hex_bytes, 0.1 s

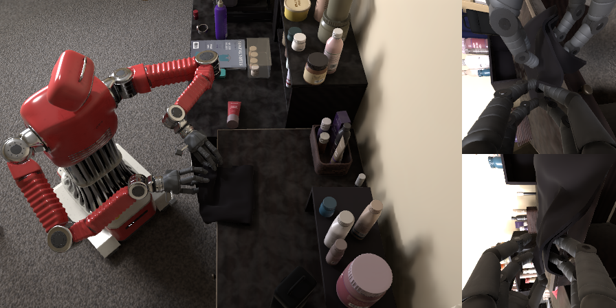R -103 1256 736, 98 12 19, -11 99 -2, 23, tips 18 -19 146, 18 20 146, -18 20 146, -18 -19 146. L -61 1248 796, 66 43 -61, -31 90 30, 0, tips 18 3 147, 18 -7 147, -18 -5 147, -18 5 147. Camera 1300, 0 83 56, 100 0 0

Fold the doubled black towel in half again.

7FA80B804800800800DA98007D381980084B82680084D8268007B1820800800800800800800FFF800800800800800800800800800800800800
